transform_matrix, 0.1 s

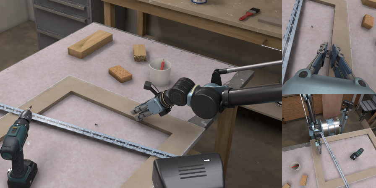R 243 688 63, 4 73 -68, 100 -5 0, 17. Camera -874 -54 1044, 69 46 -55, 56 -83 1
matrix: 0.031 0.999 0.039 0.243 0.683 -0.049 0.729 0.688 0.730 0.004 -0.683 0.063; gripper: 0.017

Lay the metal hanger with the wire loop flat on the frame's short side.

matrix: 0.030 0.999 0.039 0.271 0.678 -0.049 0.733 0.685 0.734 0.005 -0.679 0.072; gripper: 0.014
